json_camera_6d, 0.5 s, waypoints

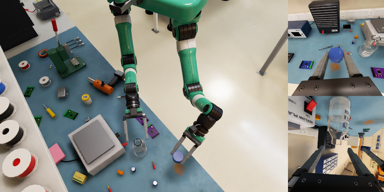R -33 195 911, 13 95 -30, 99 -14 0, 80. L 147 264 846, -54 81 21, -69 -58 44, 46. Base. Camera 1020, -8 -54 -84
{"right": {"position": [-0.033, 0.195, 0.911], "rotation": [0.044, 0.293, 0.955, 0.991, -0.135, -0.005], "gripper": 0.080}, "left": {"position": [0.147, 0.264, 0.846], "rotation": [-0.480, -0.091, -0.873, -0.690, -0.575, 0.440], "gripper": 0.046}, "base": [0.000, 0.000, 0.000]}

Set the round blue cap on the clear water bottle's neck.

{"right": {"position": [-0.033, 0.195, 0.911], "rotation": [0.044, 0.292, 0.955, 0.991, -0.135, -0.004], "gripper": 0.080}, "left": {"position": [-0.051, 0.199, 0.865], "rotation": [-0.565, -0.185, -0.804, -0.489, -0.709, 0.507], "gripper": 0.036}, "base": [0.000, 0.000, 0.000]}
